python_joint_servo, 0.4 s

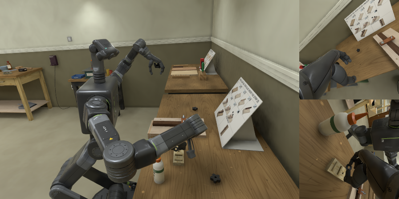R joints 78 67 -73 100 127 -95 -141, 385 -265 926, 24 48 -84, -95 28 -11, 8, tips 18 30 107, 18 62 107, 6 44 64, -10 42 58, -22 41 52. L joints 133 77 -80 124 98 -97 44, 348 310 1162, 0 0 -100, -100 7 0, 49, tips 15 -15 125, 23 -79 125, 6 -79 125, -10 -40 66, -21 -39 60. Torso joints 250. Base. Camera 273 -976 1466, 1 93 -37, 100 -4 -7
right.servo_j([1.369, 1.170, -1.266, 1.743, 2.217, -1.652, -2.462])
right.gripper.move(0.008)
right.move_thumb(0.018, 0.030, 0.107)
right.move_index(0.018, 0.062, 0.107)
right.move_middle(0.006, 0.044, 0.064)
right.move_ring(-0.010, 0.042, 0.058)
right.move_little(-0.022, 0.041, 0.052)
left.servo_j([2.317, 1.350, -1.395, 2.164, 1.717, -1.700, 0.767])
left.gripper.move(0.049)
left.move_thumb(0.015, -0.015, 0.125)
left.move_index(0.023, -0.079, 0.125)
left.move_middle(0.006, -0.079, 0.125)
left.move_ring(-0.010, -0.040, 0.066)
left.move_little(-0.021, -0.039, 0.060)
torso.move(0.250)
base.move(0.000, 0.000, 0.000)

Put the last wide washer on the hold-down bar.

right.servo_j([1.522, 0.902, -1.358, 1.726, 2.166, -1.547, -1.966])
right.gripper.move(0.004)
right.move_thumb(0.018, 0.033, 0.105)
right.move_index(0.019, 0.058, 0.106)
right.move_middle(0.006, 0.045, 0.064)
right.move_ring(-0.011, 0.042, 0.058)
right.move_little(-0.021, 0.040, 0.053)
left.servo_j([2.322, 1.347, -1.391, 2.159, 1.721, -1.706, 0.767])
left.move_ring(-0.010, -0.040, 0.065)
torso.move(0.248)
